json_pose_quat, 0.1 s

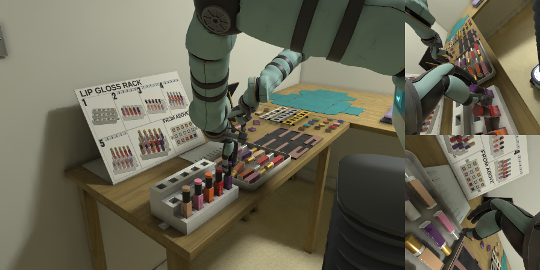R 501 -287 93, -9 -33 -94, 96 -28 0, 21, tips 13 22 105, 18 56 106, 4 57 105. L 442 -17 101, 0 1 -100, 2 100 1, 24, tips 13 -21 105, 18 -58 105, 3 -58 105. Base. Camera 224 652 466, 37 -85 -37, -92 -40 0
{"right": {"position": [0.501, -0.287, 0.093], "rotation": [0.105, 0.789, 0.590, -0.138], "gripper": 0.021, "thumb": [0.013, 0.022, 0.105], "index": [0.018, 0.056, 0.106], "middle": [0.004, 0.057, 0.105]}, "left": {"position": [0.442, -0.017, 0.101], "rotation": [0.001, -0.011, -1.000, -0.004], "gripper": 0.024, "thumb": [0.013, -0.021, 0.105], "index": [0.018, -0.058, 0.105], "middle": [0.003, -0.058, 0.105]}, "base": [0.000, 0.000, 0.000]}

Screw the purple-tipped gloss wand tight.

{"right": {"gripper": 0.022}, "left": {"position": [0.443, -0.018, 0.101], "rotation": [0.002, 0.195, -0.981, -0.002], "gripper": 0.025, "middle": [0.003, -0.057, 0.105]}}
